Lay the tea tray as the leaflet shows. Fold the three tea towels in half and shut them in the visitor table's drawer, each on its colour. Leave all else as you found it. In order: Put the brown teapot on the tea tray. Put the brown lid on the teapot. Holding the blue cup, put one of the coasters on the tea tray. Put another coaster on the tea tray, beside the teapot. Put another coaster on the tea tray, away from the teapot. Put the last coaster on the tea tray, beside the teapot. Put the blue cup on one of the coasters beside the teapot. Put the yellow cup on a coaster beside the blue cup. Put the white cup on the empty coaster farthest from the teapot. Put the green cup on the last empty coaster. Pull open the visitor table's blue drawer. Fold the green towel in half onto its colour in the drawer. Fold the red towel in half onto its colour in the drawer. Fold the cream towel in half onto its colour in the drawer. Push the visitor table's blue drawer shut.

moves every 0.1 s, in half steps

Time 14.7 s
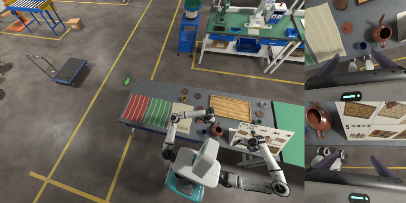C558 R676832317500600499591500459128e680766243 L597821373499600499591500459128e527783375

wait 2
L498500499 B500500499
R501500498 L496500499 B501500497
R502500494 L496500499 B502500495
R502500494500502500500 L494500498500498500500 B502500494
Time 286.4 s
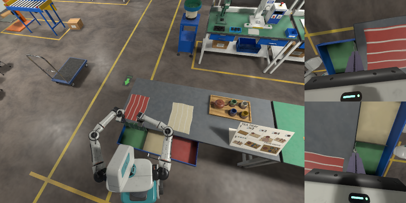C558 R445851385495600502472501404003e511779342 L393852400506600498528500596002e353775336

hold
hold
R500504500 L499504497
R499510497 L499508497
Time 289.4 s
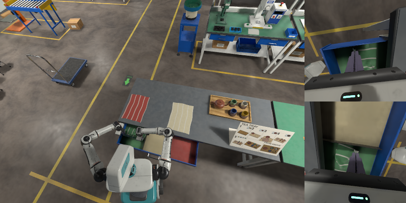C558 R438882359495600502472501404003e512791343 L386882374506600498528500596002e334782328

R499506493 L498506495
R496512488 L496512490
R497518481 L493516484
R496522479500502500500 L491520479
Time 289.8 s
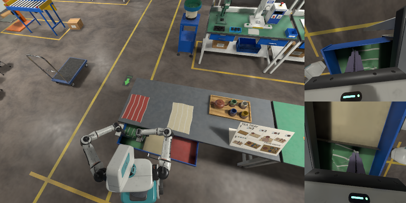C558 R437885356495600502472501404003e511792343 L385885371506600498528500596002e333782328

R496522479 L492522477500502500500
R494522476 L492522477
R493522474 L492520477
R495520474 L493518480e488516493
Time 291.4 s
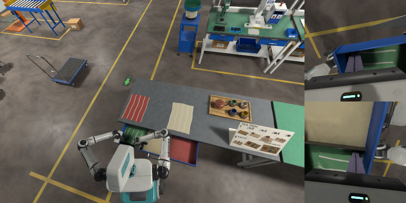C558 R432895340494600502469500405003e505798344 L381895357506600498530500595002e324790321

hold
R500500500
hold
R500500500500500500517 L500500500500502500517
hold
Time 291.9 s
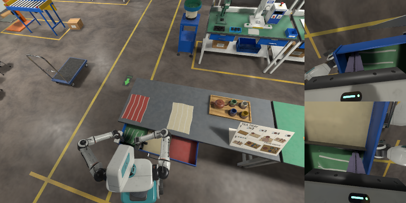C558 R432895340494600502469500405003e505798344 L381895357506600498531500595002e323791321

L500500500500500500500
hold
hold
hold
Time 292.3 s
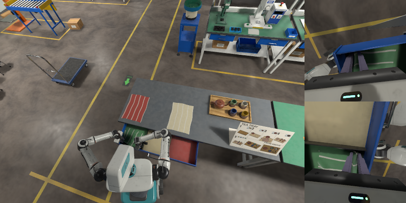C558 R432895340494600502469500405020e505798344 L381895357506600498531500595019e323791321

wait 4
R500496500 L500496500
R501492498 L500492500
R501488498 L500488500
R501484498500500500504 L501484498500500500505
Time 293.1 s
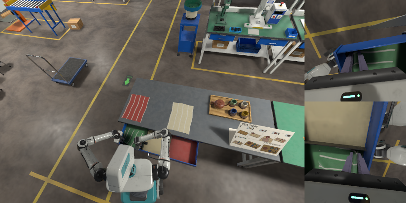C558 R432894339494600502469500405020e506797344 L381894357506600498531500595019e323790321

R500480496 L501480498
R498480495 L500478496
R497478497 L500476496
R499474497 L499472497
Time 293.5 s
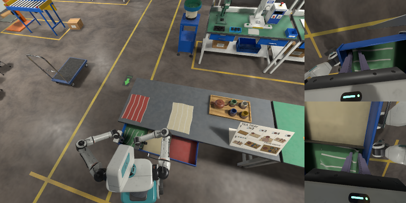C558 R432889339494600502469500405024e506795344 L381889356506600498531500595024e322788319

R501470498 L499468497
R499464502500500500504 L500464500
R499458502 L499458502
R502454501 L497456503500500500505
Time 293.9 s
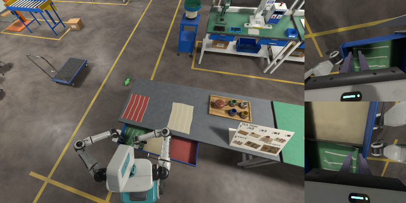C558 R432881339494600502469500405028e507790344 L380881356506600498531500595024e320784317

R501456503 L499458504e501476496
R500464504 L500464504e504478500
R501472503 L501474503
R500482500500500500505 L499484502
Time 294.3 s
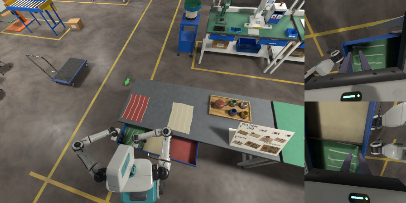C558 R432873339494600502469500405028e509785343 L380873357506600499531499595029e320780316

R500492500
R499498502 L500498500
hold
hold
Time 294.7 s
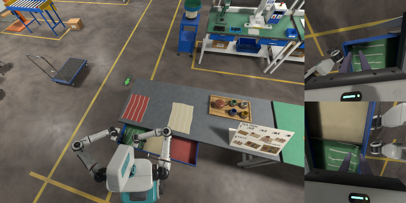C558 R432872339494600502469500405033e509785343 L380872357506600498531500595029e320780316

hold
hold
L502500505500504500500
R500500500500500500503 L507502509499510502505
L512502518499518502500
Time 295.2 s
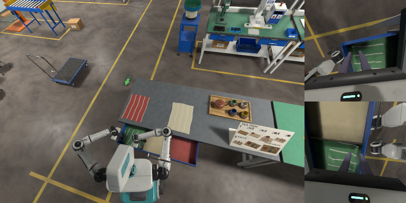C558 R432872339494600502469500405033e509785343 L381872358505600498536500593029e321780317

L516500526502524501504
R500500500500500500496 L519502527502528501500
L521504528502532501504
L520502530502534501500
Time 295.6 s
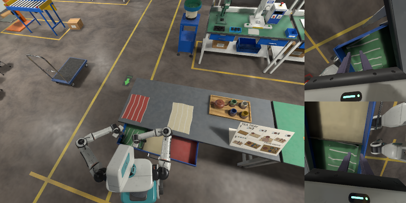C558 R432872339494600502469500405036e509785343 L385872364504600498556500583033e326781322

L521502528501532503500
L521502528501532503503
L521502528504532501504
L520502530504532501500
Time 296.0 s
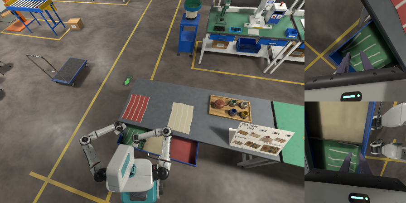C558 R432872339494600502469501405030e509785343 L390873371502600498575500566039e332782327

L522502530502532501500
L520504530502532501500
L519506529502532501500
L517510526504532501500
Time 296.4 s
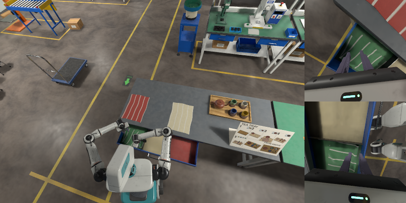C558 R432872339494600502469501405030e509785343 L395874377501600499589500545039e339784331

L516514524504532501503
L513516520502532501500e522504511
L512518518503532499504
L513516520504532500500
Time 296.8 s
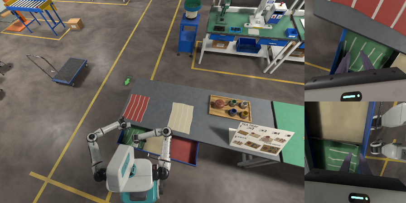C558 R432872339494600502469500405030e509785343 L398878382501600500598499521043e343786334

L512518520502534501503
L512518520502534501500
L510518519503532499500
L510516519504532500500
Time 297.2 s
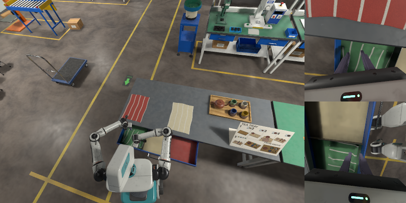C558 R432872339494600502469500405030e509785343 L400882386501600502600499495044e347789336

L512518518504530501500
L510518517502528501500
L509518516503526499505
L506522511503518499500
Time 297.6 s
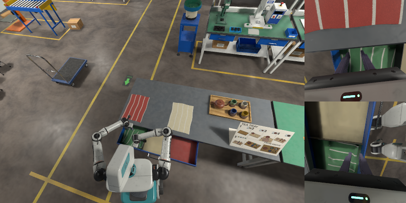C558 R432872339494600502469500405030e509785343 L402886390501600503597500475044e351793337

L504526506502510501500
L501530503
L499530502500500500497
L499528502
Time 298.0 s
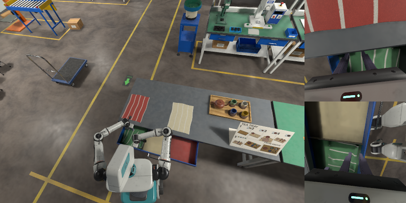C558 R432872339494600502469500405030e509785343 L403892391501600503596500472049e353796338

L502526501
L501518503500500500507
L501510503
L502504501
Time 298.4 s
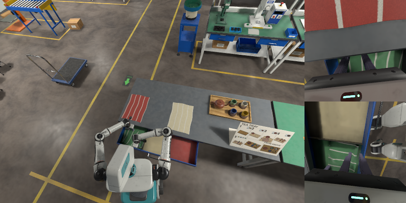C558 R432872339494600502469500405030e509785343 L403896391501600503596500472046e354799338

hold
L500500500
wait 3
L500502500
L500504500
L500506500
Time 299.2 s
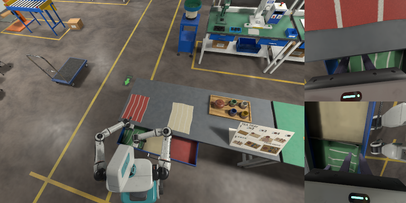C558 R432872339494600502469500405030e509785343 L403896391501600503596500472046e354800338

L500506500
L500506500
L500506500
L500508500
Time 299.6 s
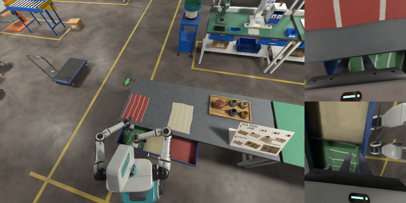C558 R432872339494600502469500405030e509785343 L403898391501600503596500472046e354800338

L500508500
L500506500
L500506500
R500500500 L500508500
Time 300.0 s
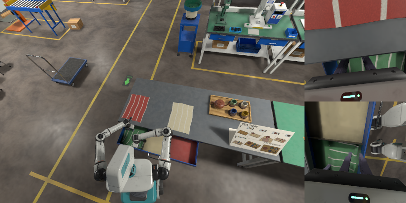C558 R432872339494600502469501405030e509785343 L403899391501600503596500472046e355801338

hold
L500508500500500500491
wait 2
L501506498
hold
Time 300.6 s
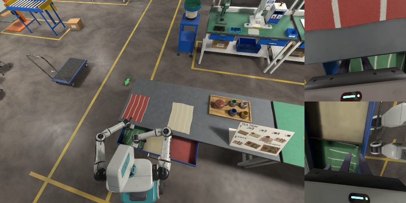C558 R432872339494600502469500405030e509785343 L403898391501600503596500472037e355801338

L498508499500500500503
L498508499500500500497
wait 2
L499506497
hold
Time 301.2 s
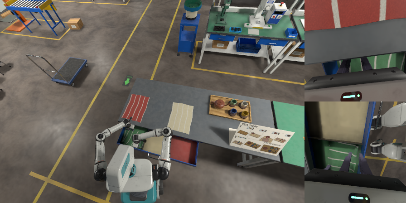C558 R432872339494600502469500405030e509785343 L403898391501600504596500472035e355801338

L498508499
L498508499500500500494
hold
hold
hold
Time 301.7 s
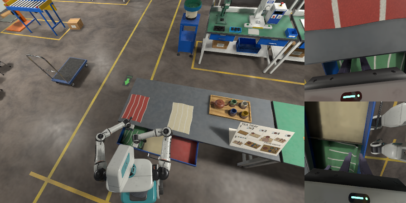C558 R432872339494600502469501405030e509785343 L403898391501600504596500472029e355801338

L499506497500500500495
hold
L498508499
L499508497498500499500
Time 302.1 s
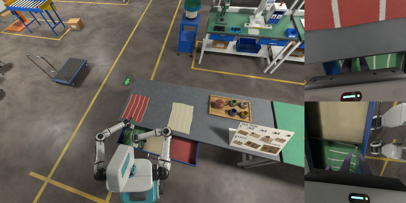C558 R432872339494600502469500405030e509785343 L403898391501600504596500472024e355801338

L499508497498500499494
hold
hold
hold
L499508497500500500495
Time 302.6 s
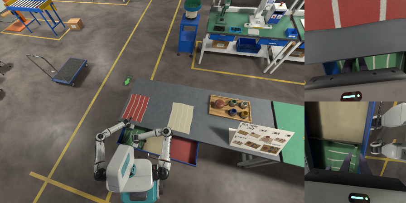C558 R432872339494600502469501405030e509785343 L403898391501600504596500472018e355801338

hold
hold
hold
L499508497500500500495
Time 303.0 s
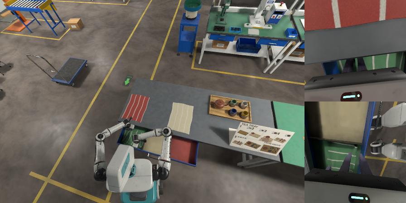C558 R432872339494600502469500405030e509785343 L403898391501600504596500472009e355801338

hold
hold
hold
L499506497498500499497
hold
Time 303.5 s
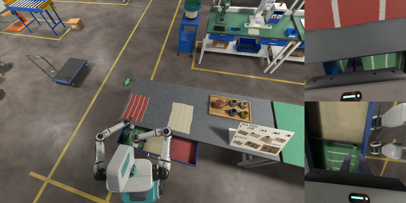C558 R432872339494600502469500405030e509785343 L403898391501600504596500472003e355801338

L498508499500500500504
hold
L498508499500500500495
hold
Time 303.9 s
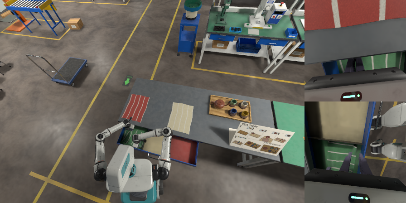C558 R432872339494600502469501405030e509785343 L403898391501600504596500472005e355801338

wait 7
L499506497
hold
hold
hold
L496506499
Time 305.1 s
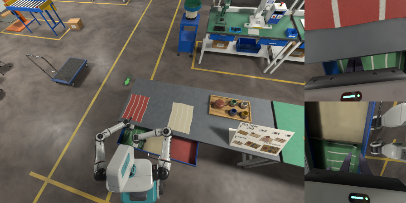C558 R432872339494600502469500405030e509785343 L403898391501600504596500472002e355801338

L496504499
L497498497
L497494497
L497488497
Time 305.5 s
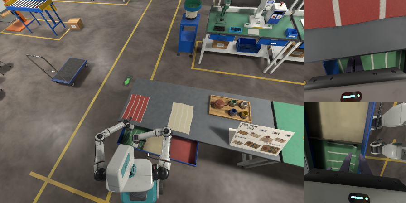C558 R432872339494600502469500405030e509785343 L403898391501600504596500472002e354800338

L497484497497500501500
L495482496
L495484496
L494488493
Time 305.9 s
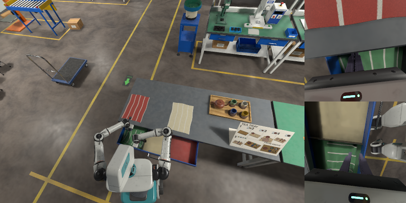C558 R432872339494600502469500405030e509785343 L402894390501600503596500472002e352798338

L493490491
L493490491
L490492492
L490494492
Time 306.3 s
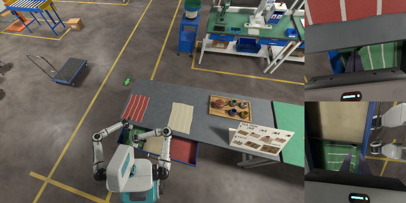C558 R432872339494600502469500405030e509785343 L400892388501600503596500472002e349796337

L492498488
L492502488
L492506488
L494506489
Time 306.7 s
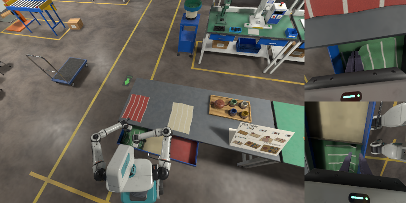C558 R432872339494600502469500405030e509785343 L398892386501600503596500472002e347796336

L494508489
hold
L497504497
hold
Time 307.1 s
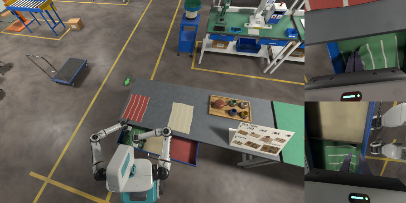C558 R432872339494600502469500405030e509785343 L397893384501600503596500472002e345796335

hold
hold
hold
L500500500500500500514
